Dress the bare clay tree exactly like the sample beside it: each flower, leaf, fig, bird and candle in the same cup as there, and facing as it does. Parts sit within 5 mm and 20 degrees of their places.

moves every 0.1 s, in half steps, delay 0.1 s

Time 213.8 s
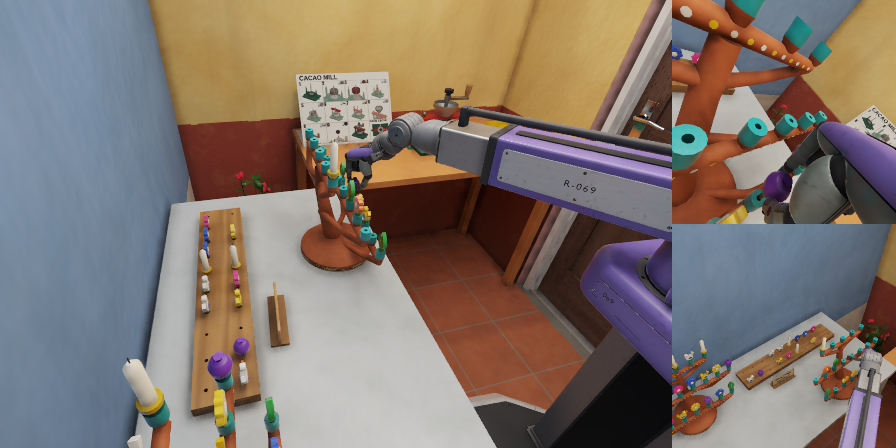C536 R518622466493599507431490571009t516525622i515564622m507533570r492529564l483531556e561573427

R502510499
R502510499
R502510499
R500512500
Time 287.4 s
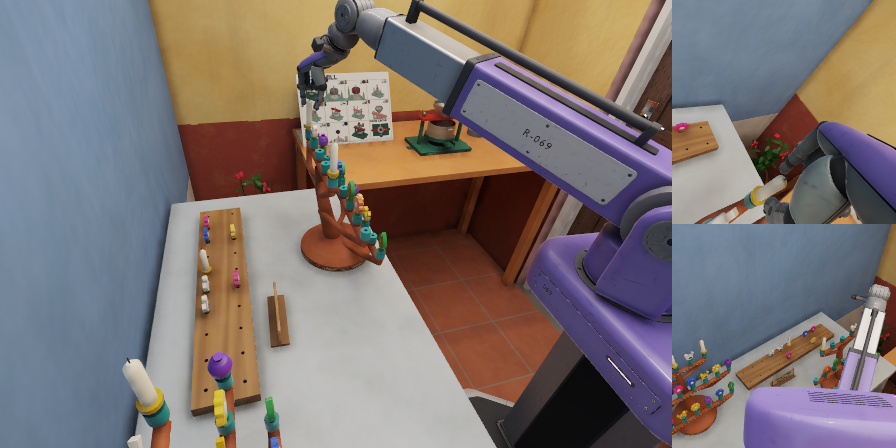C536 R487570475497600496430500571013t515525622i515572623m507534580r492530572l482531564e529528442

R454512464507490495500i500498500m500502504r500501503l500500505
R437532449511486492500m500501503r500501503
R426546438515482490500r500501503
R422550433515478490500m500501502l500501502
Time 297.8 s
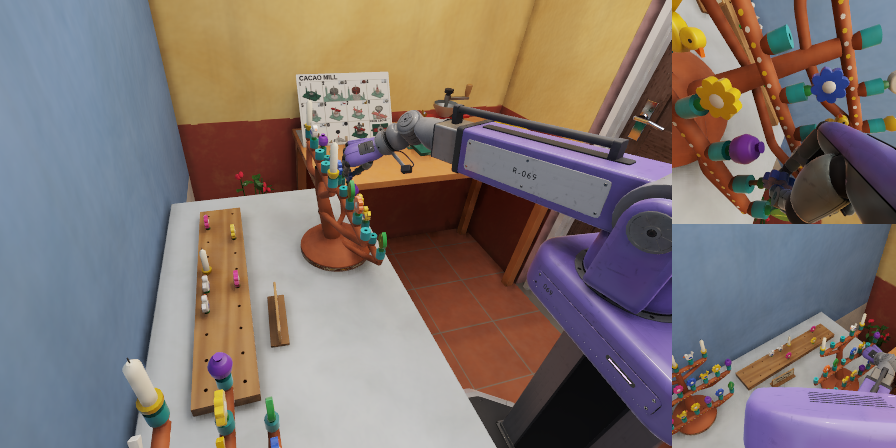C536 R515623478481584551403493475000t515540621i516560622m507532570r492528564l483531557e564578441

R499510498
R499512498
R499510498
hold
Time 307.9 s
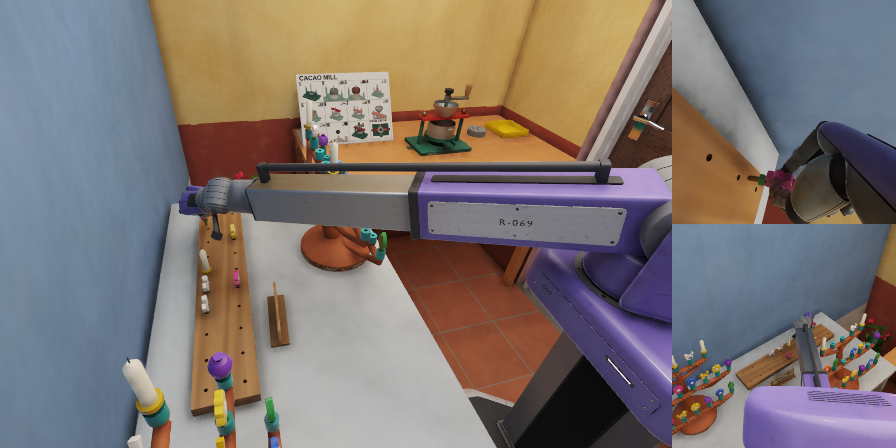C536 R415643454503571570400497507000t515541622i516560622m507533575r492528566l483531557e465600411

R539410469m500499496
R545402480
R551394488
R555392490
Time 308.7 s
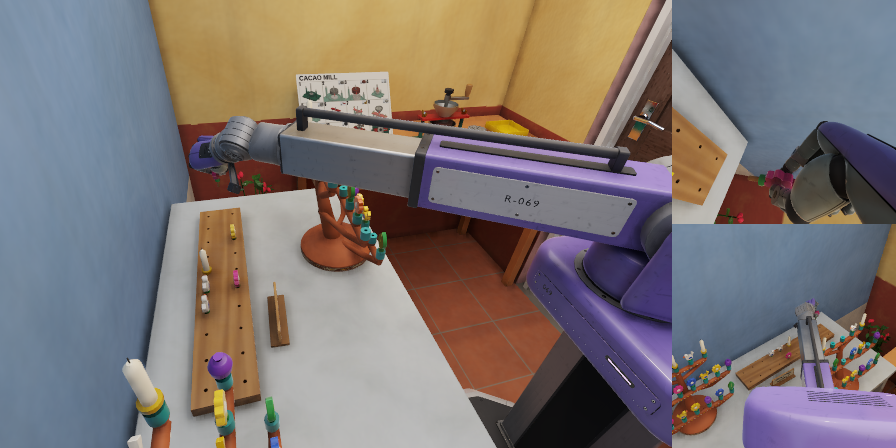C536 R433604446502571570400496507000t515541622i516560622m507532571r492528565l483531556e484566403

R558444532
R566462554
R575474570
R574484572
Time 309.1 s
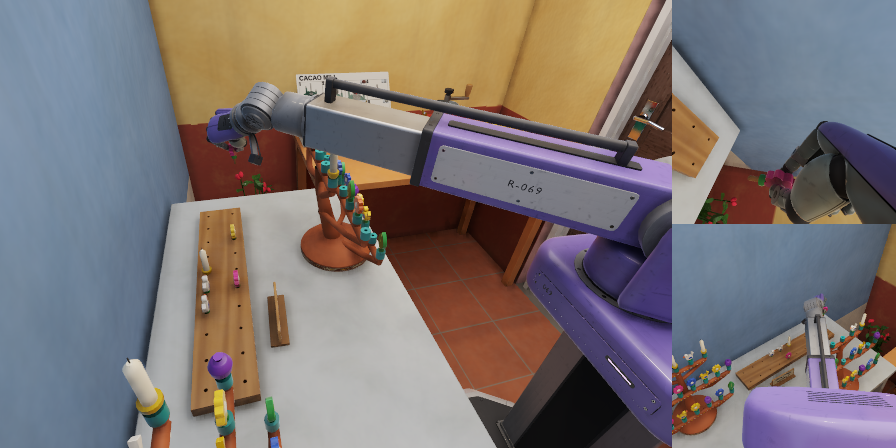C536 R445591452503571570400496507000t515541622i516560622m507532571r492528565l483531556e495555407

R568490567
R557494555
R545500542
R529506526502502499500
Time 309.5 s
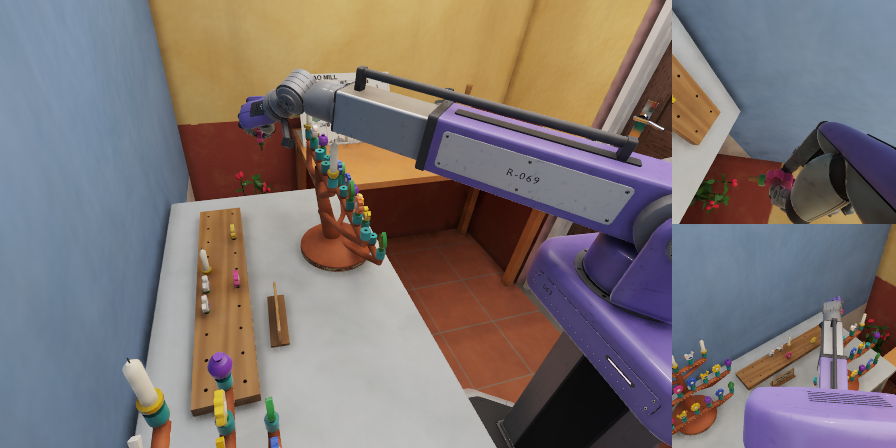C536 R459589465502571570400496507000t515541622i516560622m507532571r492528565l483531556e507553418

R515508511
hold
hold
hold
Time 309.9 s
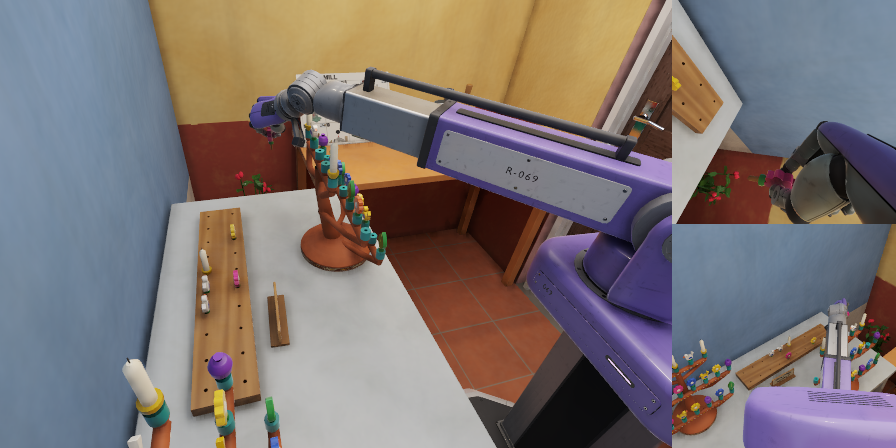C536 R463590469503571571400497508000t515541622i516560622m507532571r492528565l483531556e510555420

R500500500
hold
R500502500
hold
hold
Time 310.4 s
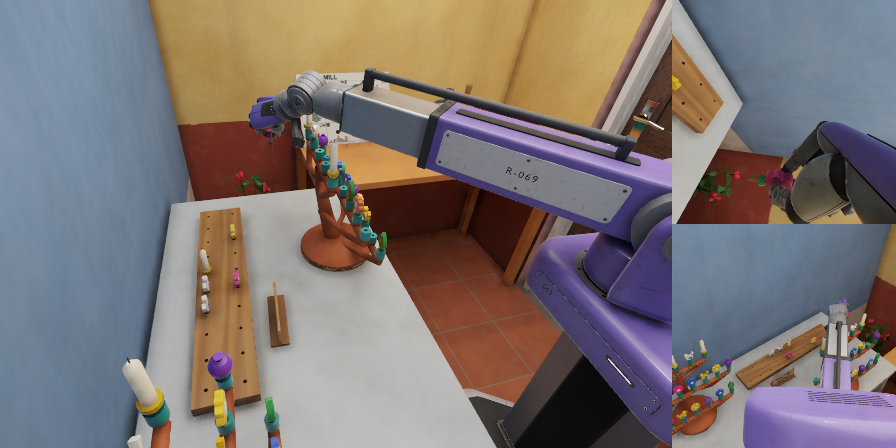C536 R463591469504571571400497508000t515541622i516560622m507532571r492528565l483531556e510555421

hold
B500504500
B499515500
B498531500
B496545500
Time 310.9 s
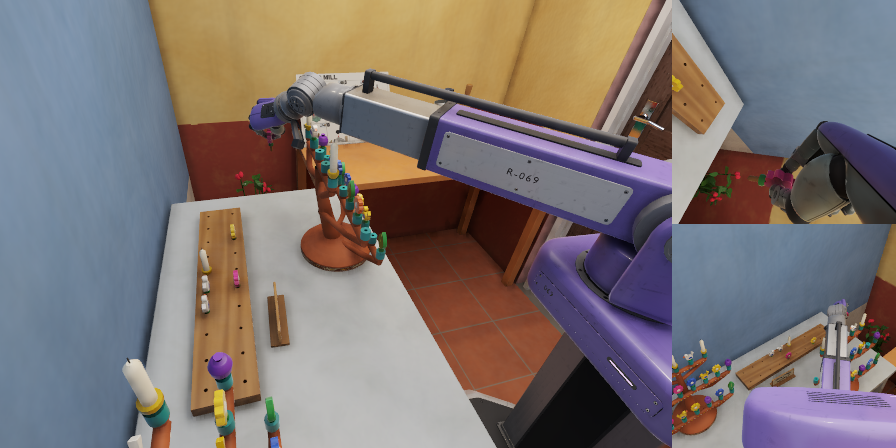C536 R463592466504571570400497508000t515541622i516560622m507532571r492528565l483531556e512555414

B496553500
B496555500
B496550500
B496542500
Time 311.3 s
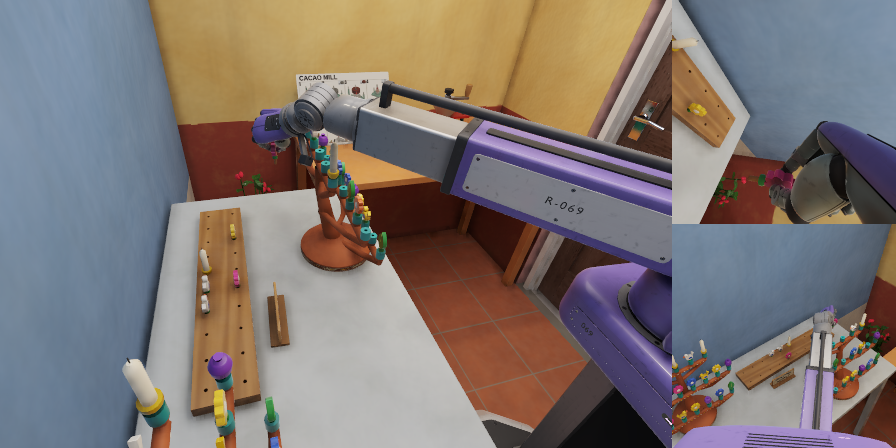C536 R469591446503571571400497508000t515541622i516560622m507532571r492528565l483531556e516555398

B498527501
hold
hold
hold
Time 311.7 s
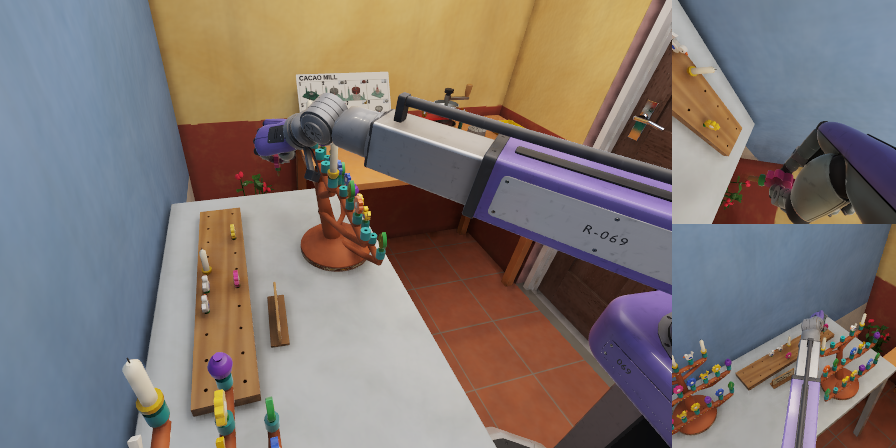C536 R472591434503570571400497508000t515541622i516560622m507532571r492528565l483531556e519555386

hold
hold
hold
hold
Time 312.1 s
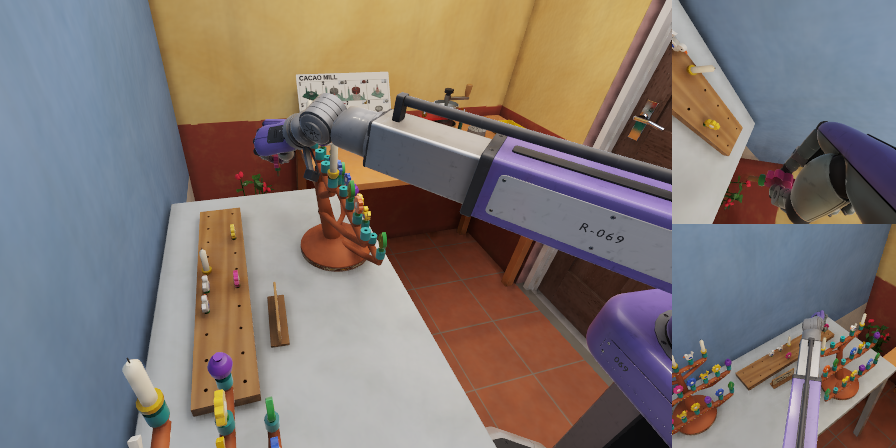C536 R472591435503571571400497508000t515541622i516560622m507532571r492528565l483531556e519555386

R510490500
R522480499
R537468500500498500500
R547458501500494500500
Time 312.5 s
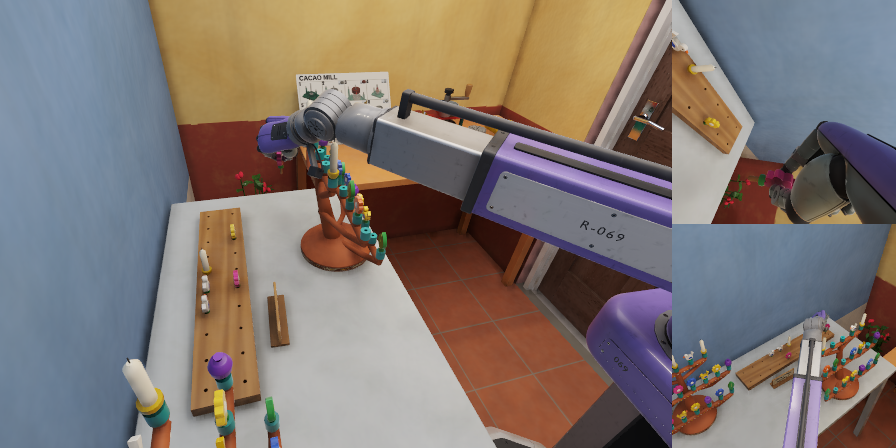C536 R474589435503571571400497508000t515541622i516560622m507532571r492528565l483531556e521554386

R567452504501488502500
R581454506500486503500
R589458507500482503500
R586470507498480501500
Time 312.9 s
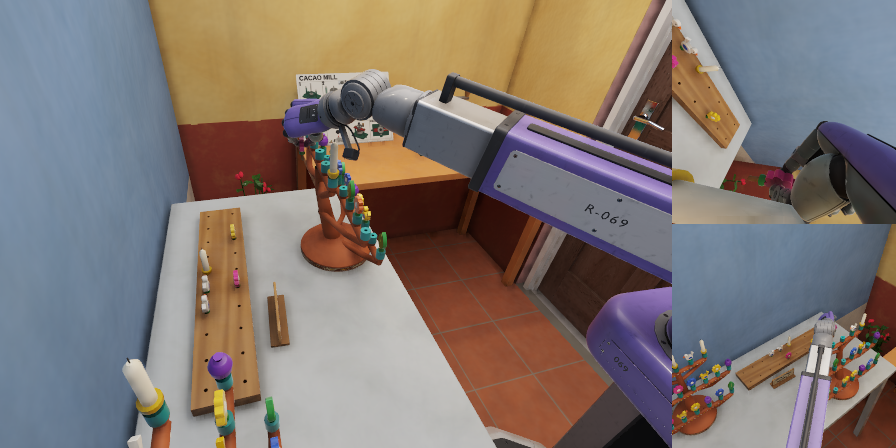C536 R488580435496571571400496499000t515541622i516560622m507532571r492528565l483531556e535547387

R575488512498482501500
R564508521500482503500
R553530526501482502500
R546546523500484500500
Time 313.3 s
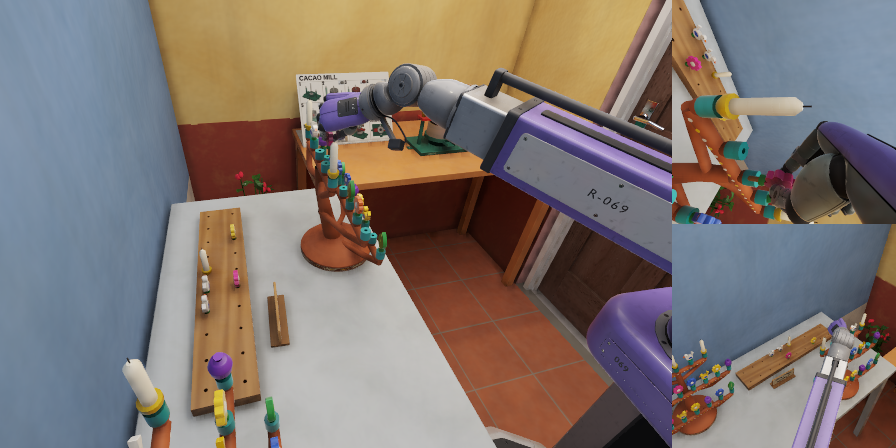C536 R503579438485570569401494485000t515541622i516560622m507532571r492528565l483531556e553545392

R540558515498486501500
R537564508498488501500
R524560500
R515552497500498500500
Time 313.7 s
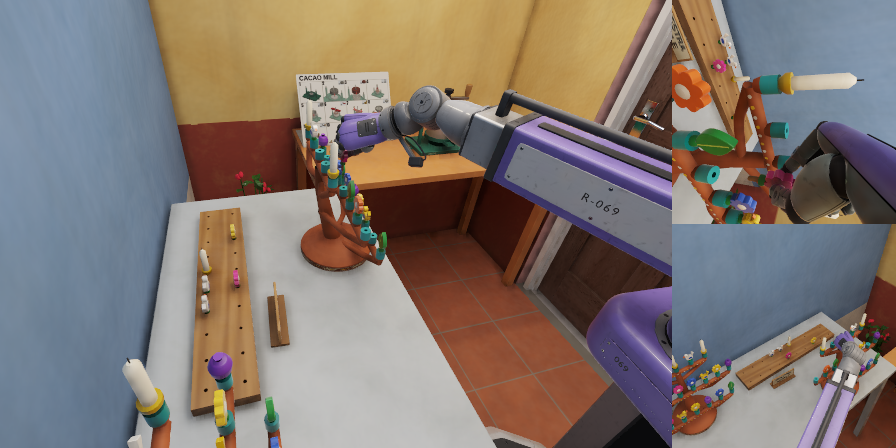C536 R510591441478570568403493476000t515541622i516560622m507532571r492528565l483531556e563555397

R504538495
R500526497
R499512498
hold
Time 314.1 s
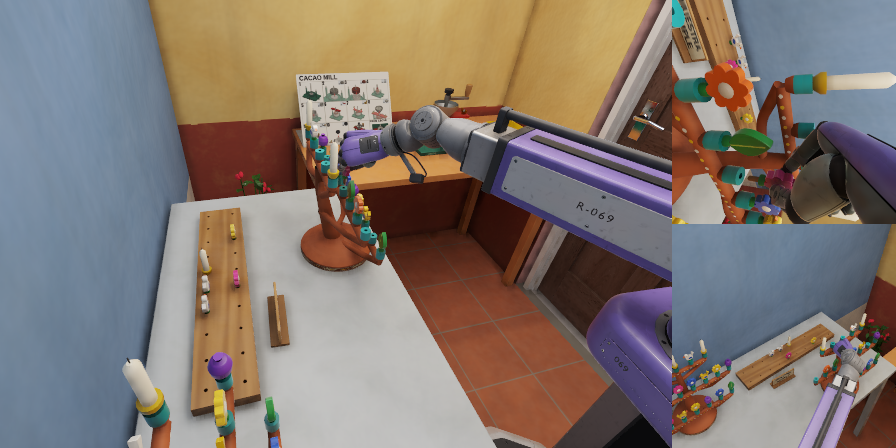C536 R511598441478570568403493476000t515541622i516560622m507532571r492528565l483531556e565562397

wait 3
R500498497
R502498496
hold
hold
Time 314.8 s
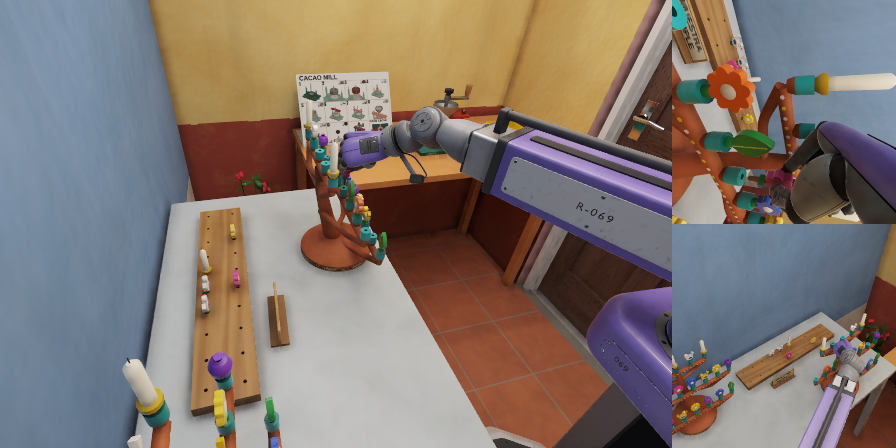C536 R511598440478570567403493476000t515541622i516560622m507532571r492528565l483531556e565562396

R500498500
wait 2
R500504497
R500508497
R500510497
R500510500
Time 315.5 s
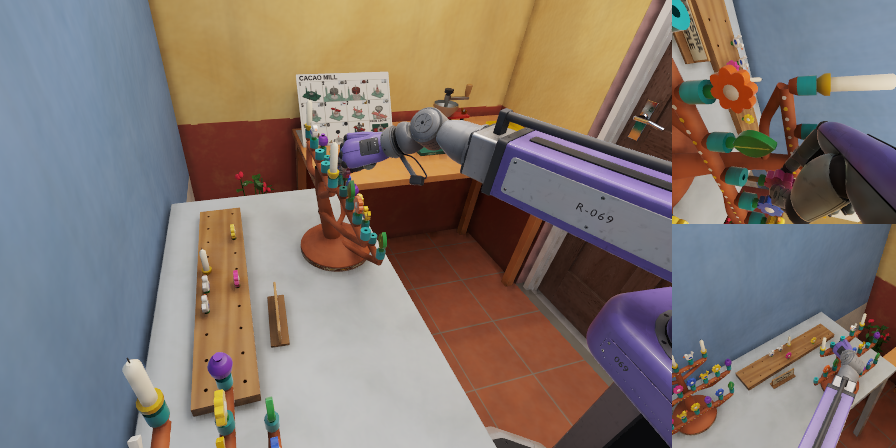C536 R511599440478570567403493476000t515541622i516560622m507532571r492528565l483531556e565563396

R500512500
R500510500
R500510500
R500510500
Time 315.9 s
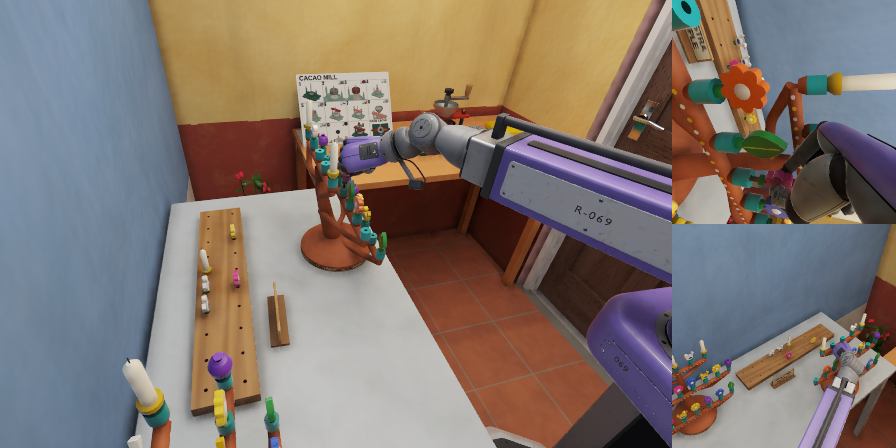C536 R511602440478570567403493476000t515541622i516560622m507532571r492528565l483531556e565565396

R500510500
R502508499
hold
hold
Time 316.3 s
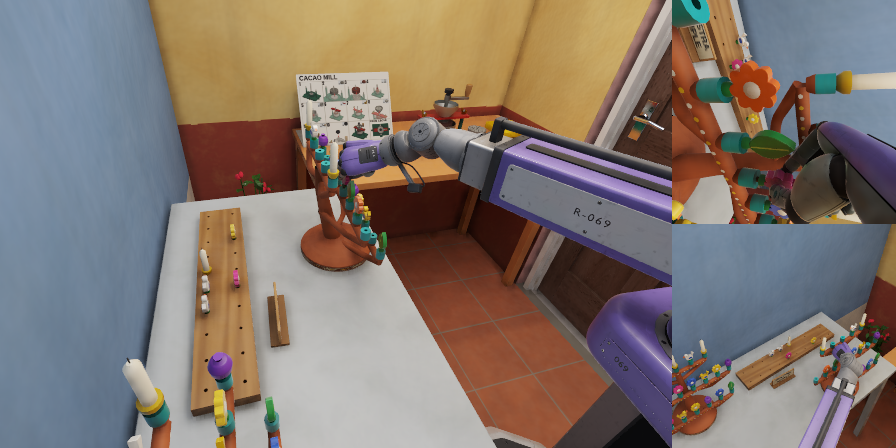C536 R511604440478570567403493476000t515541622i516560622m507532571r492528565l483531556e565567397

hold
R499502498t500508497i501491498r500500499
R499504498t500501500i500499500r500500499l500500501
R499502498t500499500i500501500r499500500l500500499
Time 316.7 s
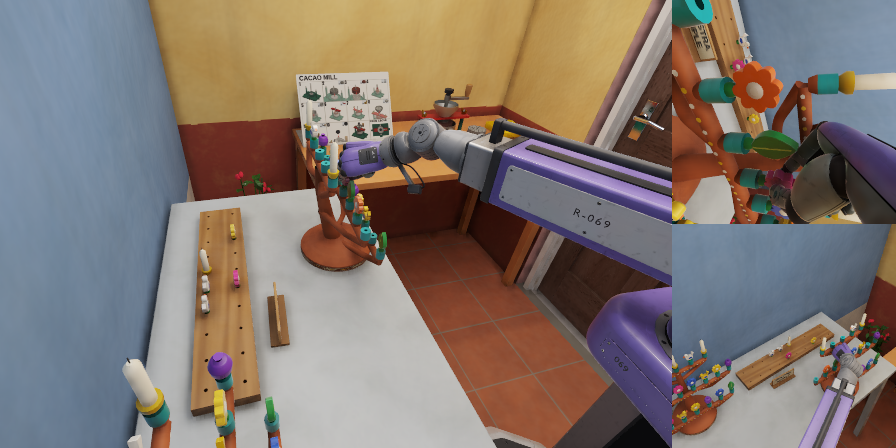C536 R511605440478570567403493476000t515540622i516561622m507532571r492528565l483531556e565567397

Rr499500500l501500500
Rt500500499i500501500r500500499l501500500
Rt500499499i500501500r501500500l500500501
R500492497t500496500i499504501
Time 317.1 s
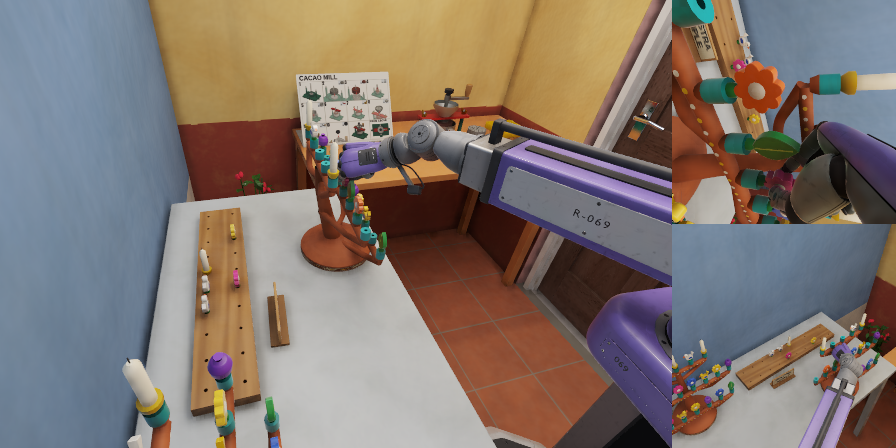C536 R511605440478570567403493476000t515539622i516562622m507532570r492528565l483531556e564567396

R503484493t500488500i499508500m500502505r500500503l500500502
R504472485t500488501i499509501m500501507r499502507l500500506
R506462481t500491500i500505500m499503512r499502508l500500510
R507450493497498500500i500501500r500501505
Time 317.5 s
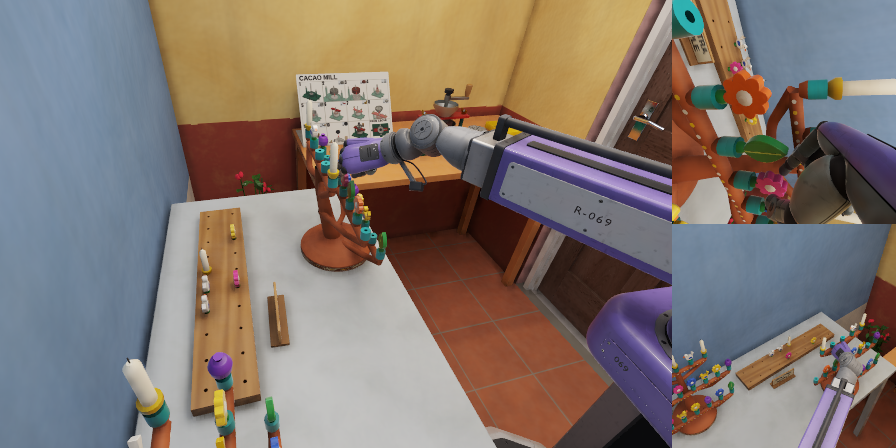C536 R512601438478571567403493476009t515528622i515571623m507533576r492529570l483531560e565565395

R506442508494498499500i500499500r500501503l500500504
R493442515489500498500m500501503r500501503l500501502
R473446510486500498500m500501503r500501503l500501502
R442454498483498497500r500501503l500501502
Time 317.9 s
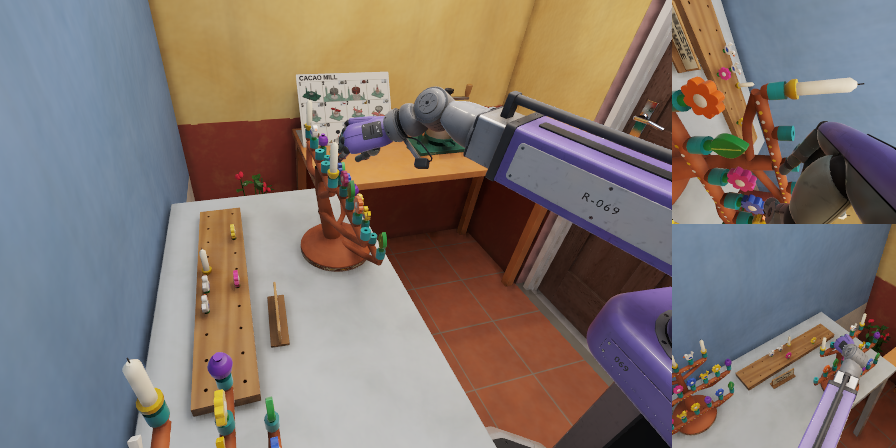C536 R511590439478574563403493475013t515525622i515570623m506536584r491531576l482531566e565555397

R415460485480496497500m500501502l500501504
R402472470478498496500
R399486459478498496500m500500501
R406506447479496498500
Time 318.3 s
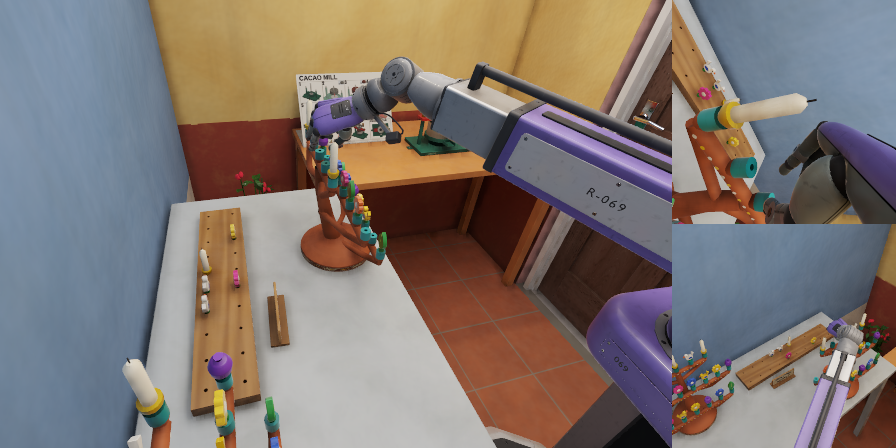C536 R494583435480583551403492475013t515525622i515570623m506536586r491532578l482532570e550546402

R410522439477496499500
R420530429479496498500
R425530423479496498500
R431538424479498498500
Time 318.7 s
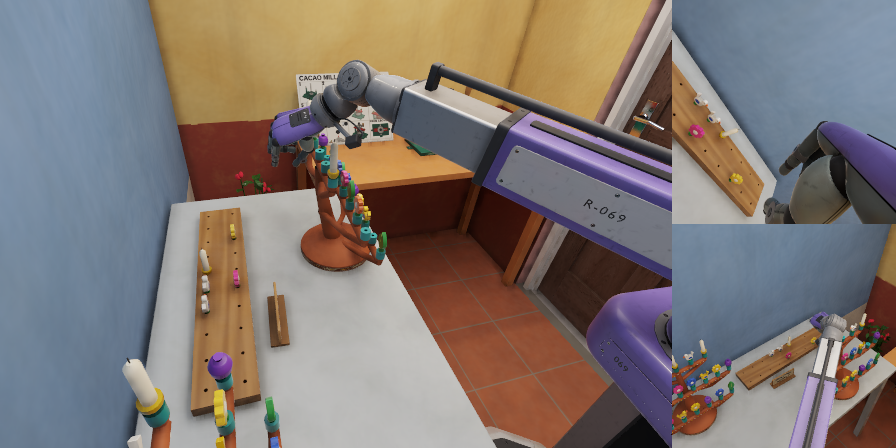C536 R476588422481591538404490474013t515525622i515570623m506536587r491532578l482532570e532546399

R434548429480498500500
R437554432483496500500
R438560434484496499500
R440568437484498499500
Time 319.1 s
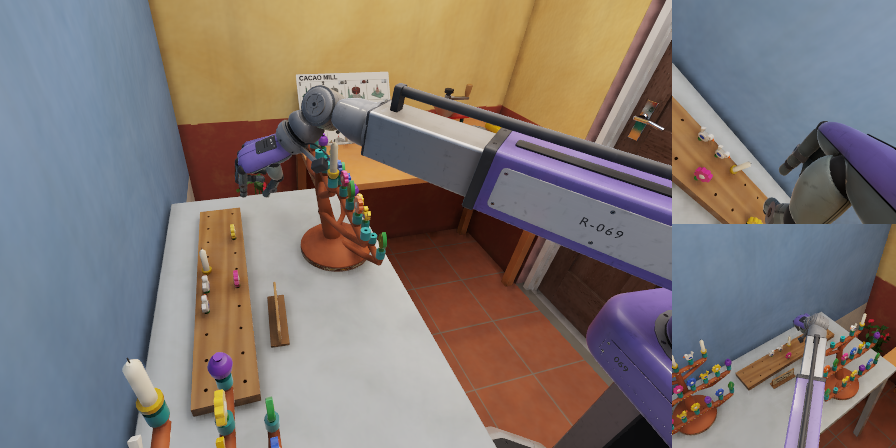C536 R460600405482595524404488474013t515525622i515570623m506536587r491532578l482532570e516556390

R442576443484498499500
R444578446484496499500
R445576451484496499500
R450580455482496498500
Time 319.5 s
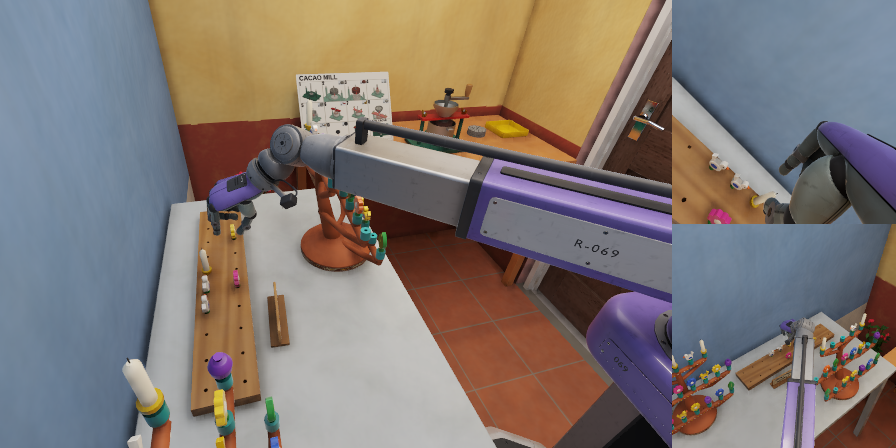C536 R447617394483598513405486473013t515525622i515570623m506536587r491532578l482532570e504569386

R455586458480496497500
R460586465480498497500
R463580470483498497500
R471566474487498499500
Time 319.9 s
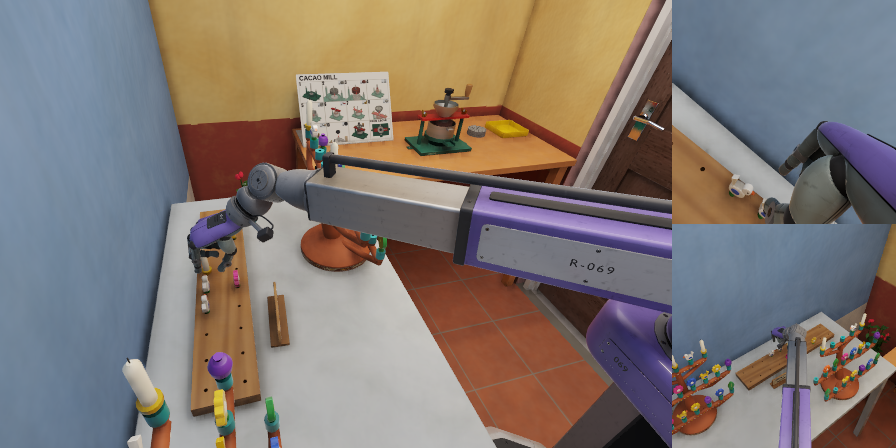C536 R439632386485599501405485474013t515525622i515570623m506536587r491532578l482532570e496581386

R479554478
R490540485
R495526493500500500500
R499514498
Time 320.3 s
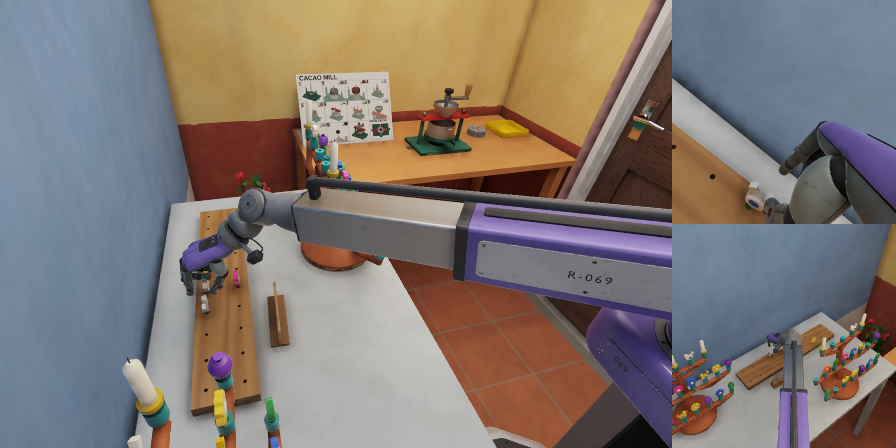C536 R435643382485599496405485473013t515525622i515570623m506536587r491532578l482532570e490592385

hold
hold
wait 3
R503496500
hold
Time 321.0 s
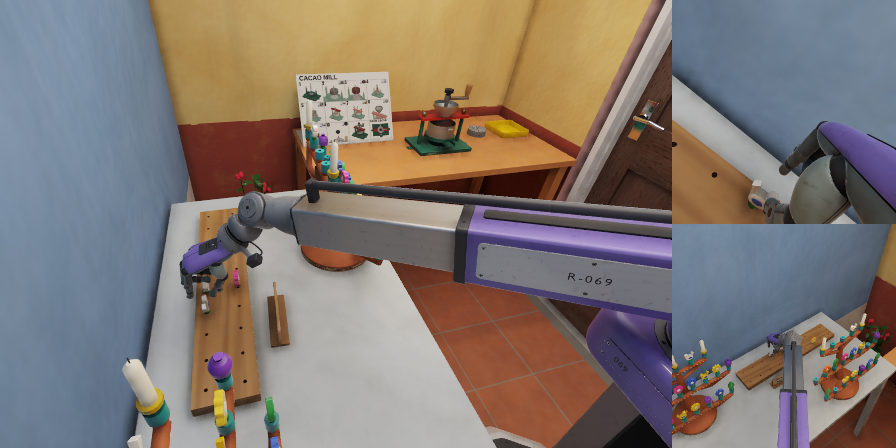C536 R435644382485599496405485473013t515525622i515570623m506536587r491532578l482532570e490594385

hold
hold
R503514500t500503500i500494499
R506530501t500504500i501492499
R504538499t500504500i501495499
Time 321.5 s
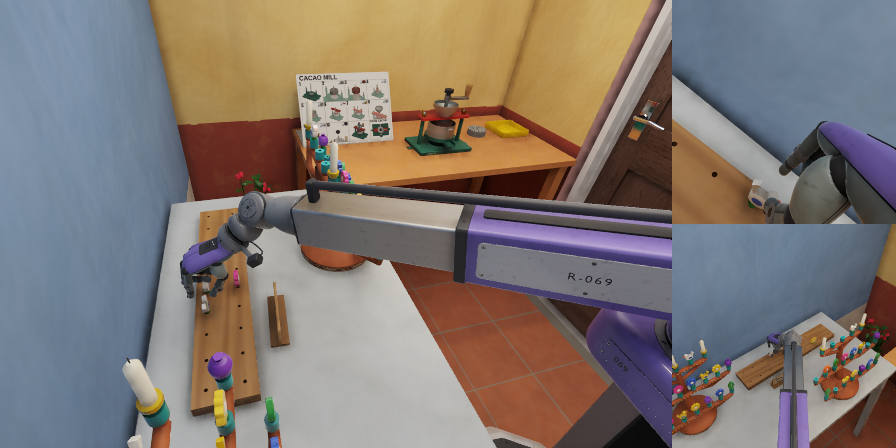C536 R435645382485599496405485473012t515526622i515569623m506536587r491532578l482532570e490595385

R503536500t500504500i500499500
R502530499t500503500i500501500
R503520498t500504500i500501500
Rt500504500
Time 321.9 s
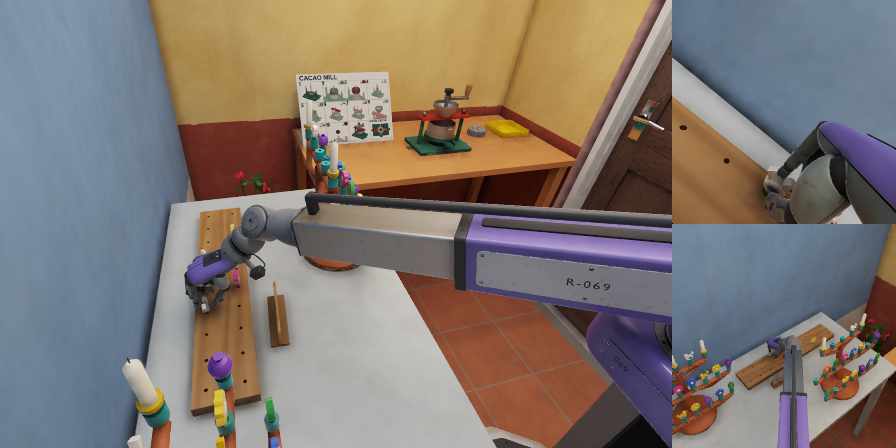C536 R435653383485599496405485473005t515531622i516564622m506536587r491532578l482532570e490601385

Rt500504500i500501500
Rt500504500i499502500
Rt500504500
hold
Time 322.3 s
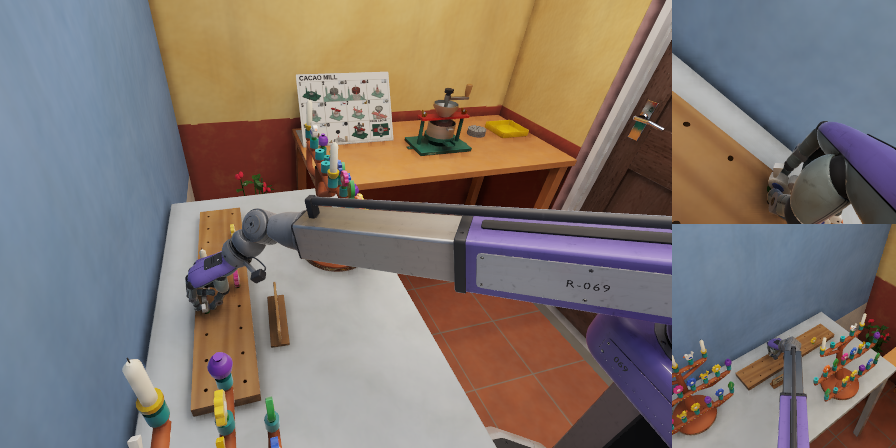C536 R436654382485599496405485473000t515535622i516565622m506536587r491532578l482532570e491603385

Rt500504500i500501500
Rt500501499i500503500
Rt501506497i501497500m500499497r500499497l500500499
Rt501512495i501491499m500498496r500499496l501499496
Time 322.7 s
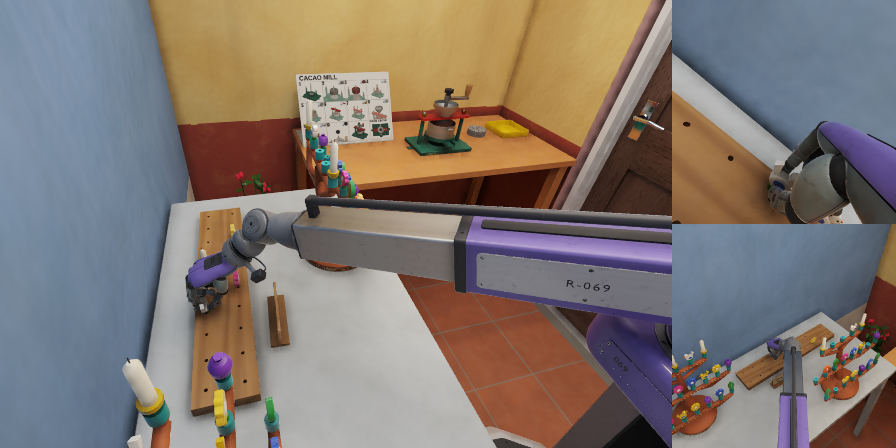C536 R436654382485599496405485473000t515538622i515567622m506536587r491532578l482532570e491602385

Rt501513495i501489498m500498496r500499496
Rt501513495i501490498m500498496r500499496l502499496
Ri502490498m500498496r500499496l501500496
Rt502514495m500498496r500499496l501499496
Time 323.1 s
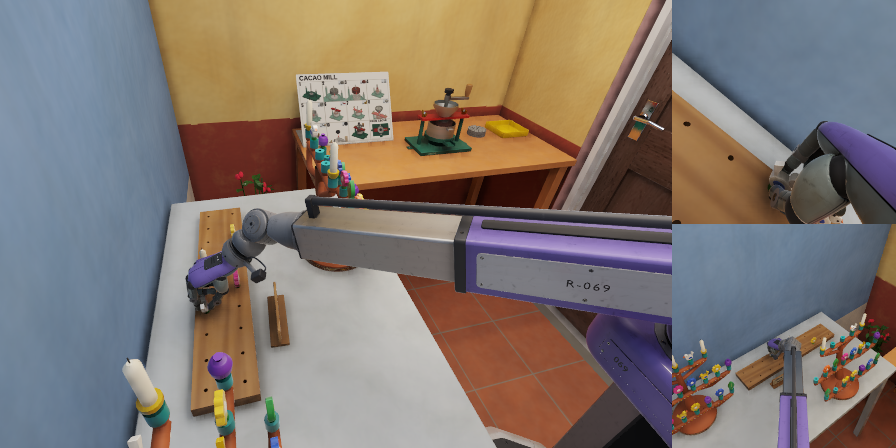C536 R436654382485599496405485473000t515539621i516564622m506535583r492530575l483531565e491603385

R502494499m500499496r500499496l501499496
R502486499i501491498m501499496r500499496l501500496
R502474499t502514494m501499496r500499496
R503466500m500499496r500499496l500500498
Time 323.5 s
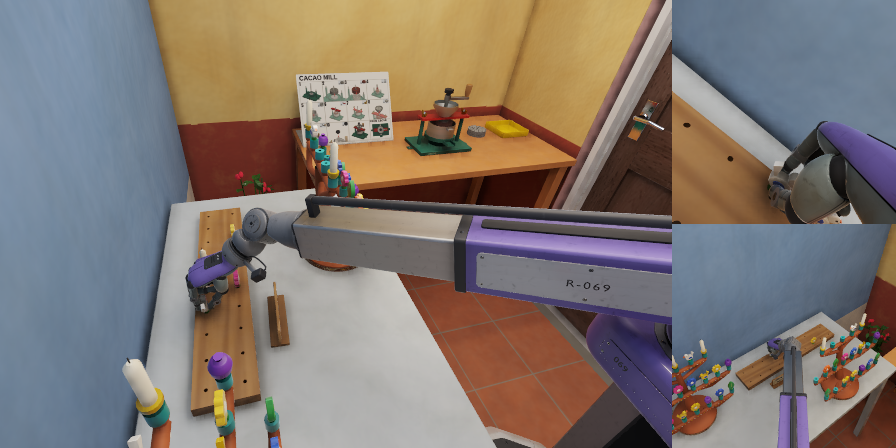C536 R436653382485599496405485473000t515539621i516564622m506533579r492529570l484530560e491602384

R507456503m500499496r500500496l500500498
R513450508t502514494i501490497m500499496r500500496
R524438513503500500500m500499496
R533422518508502501500
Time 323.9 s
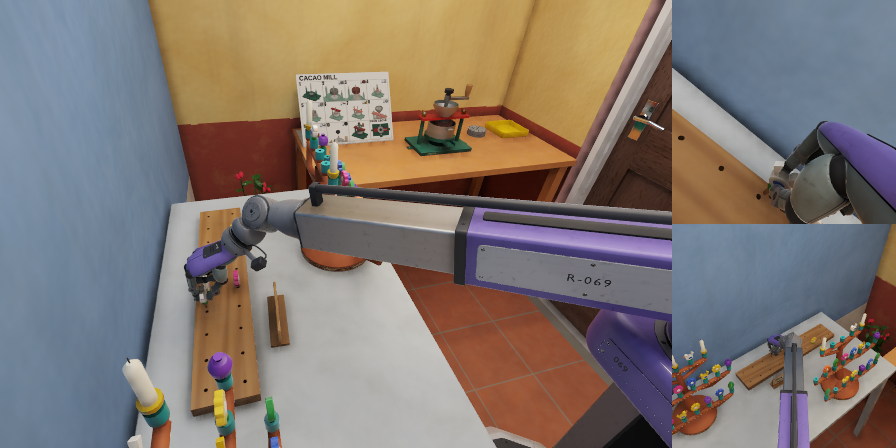C536 R437645383485599496405485473000t515540621i516564622m507532575r492529566l484531557e492595385

R538410522508502501500i501489498m500500497r500500497
R539406524507502500500
R541404527506500498500
R545404529506500498500
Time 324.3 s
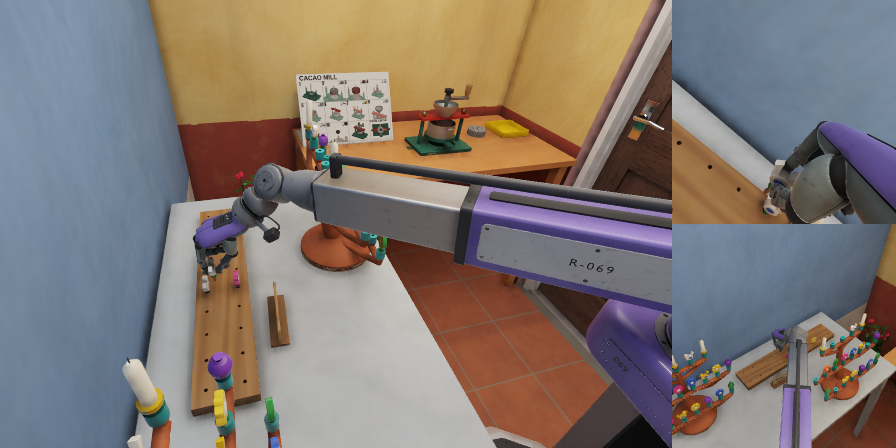C536 R444628387485599502405486474000t516541621i515565622m507532571r492528565l484531556e500579386

R551406533507502500500
R553414533507502500500
R556422541506502498500
R558428550506502498500
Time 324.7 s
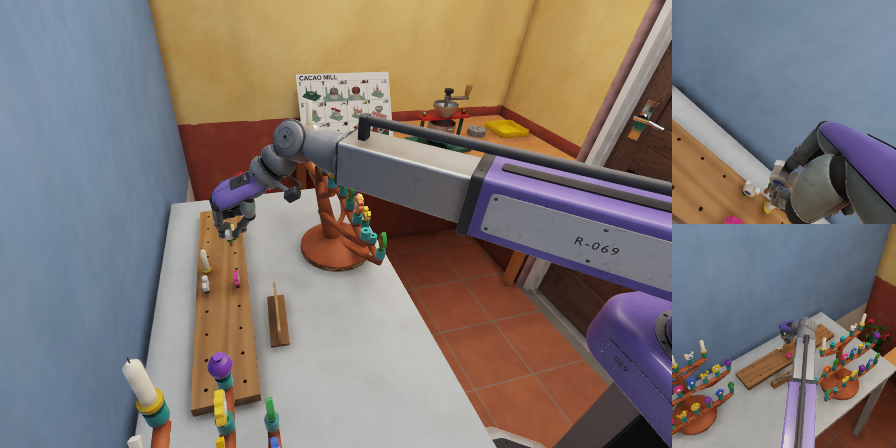C536 R454609394485599507404487474000t516541621i515565623m507532571r492528564l484531556e509563389

R562432559507502500500
R566438561507500500500
R570442563506500498500
R571448565506502498500t501512495i502488497m500500499
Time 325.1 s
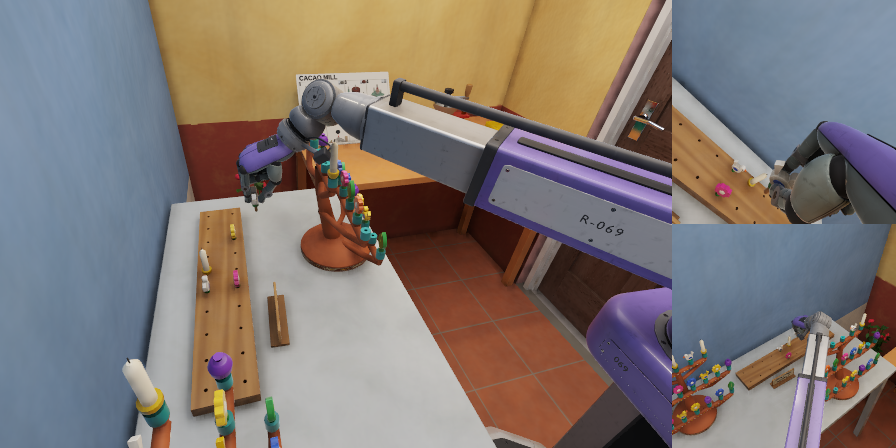C536 R467595405485598511404489474000t516541621i515565623m507532571r492528564l484531556e520551396

R571452565506502498500
R575454564
R576454558500500497500
R575458550491500494500
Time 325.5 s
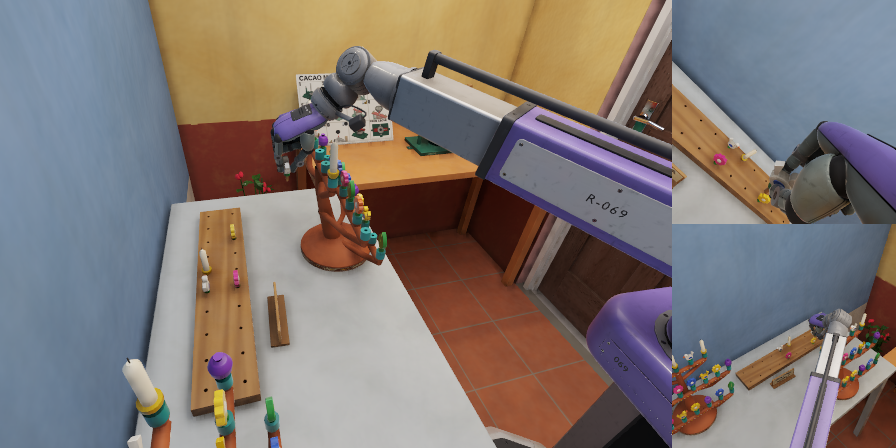C536 R484584420486598515404490475000t515540621i516564622m507532570r492528564l484531556e537540407

R565464539483498493500
R553472533478498494500
R537484525481498494500
R526496519484498494500
